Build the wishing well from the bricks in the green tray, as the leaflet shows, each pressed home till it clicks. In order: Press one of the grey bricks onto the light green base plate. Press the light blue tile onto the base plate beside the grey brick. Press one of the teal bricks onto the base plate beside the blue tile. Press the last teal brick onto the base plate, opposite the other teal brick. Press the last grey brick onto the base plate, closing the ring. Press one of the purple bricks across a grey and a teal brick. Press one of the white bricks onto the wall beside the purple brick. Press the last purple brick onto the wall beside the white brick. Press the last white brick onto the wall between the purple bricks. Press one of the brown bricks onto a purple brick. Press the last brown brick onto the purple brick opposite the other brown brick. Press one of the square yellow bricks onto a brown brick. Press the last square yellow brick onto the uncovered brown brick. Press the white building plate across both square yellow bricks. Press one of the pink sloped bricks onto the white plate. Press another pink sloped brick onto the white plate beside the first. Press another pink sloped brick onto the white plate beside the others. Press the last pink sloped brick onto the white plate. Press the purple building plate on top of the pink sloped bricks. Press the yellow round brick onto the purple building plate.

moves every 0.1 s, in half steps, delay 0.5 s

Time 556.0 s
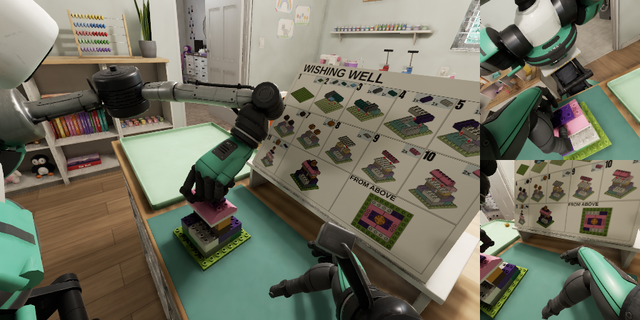C528 R529582303451572549571500570096t515488623i521606624m504606625r487607622l472604602e492533191 L488569333489599507575503566026t516482607i516425608m506457574r490460565l478461559e437526369

L498476501490500487500
L497484502494498492500
L498492501
hold
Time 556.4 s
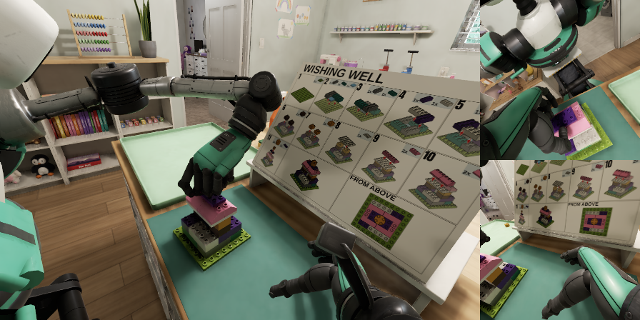C528 R529582303451572550571500570096t515488623i521606624m504606625r487607622l472604602e492533191 L488565333494600505574502567026t516482607i516425608m506457574r490460566l478461559e435524371

hold
hold
Lt500501502i500498503m500500502
Lt501506510i501490512m499498516
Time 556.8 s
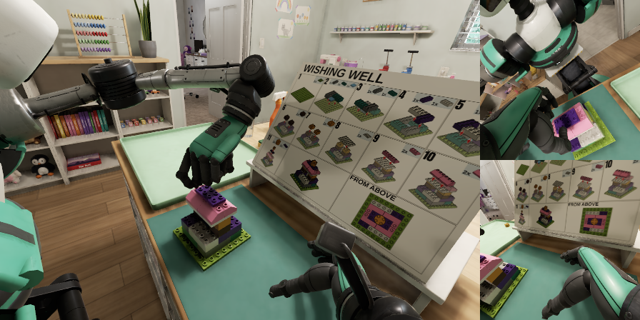C528 R529582303451572549571500570096t515488623i521606624m504606625r487607622l472604602e492533191 L488561334500600501574500568026t516482607i516425608m506457574r490460566l478461559e432523374

Lt503517516i501479517m498485537
Lt498525514i505475512m499453546
Lt500523506i506482504m501441533
Lt499513501i506492500m502457514
Lt499506499m501476501
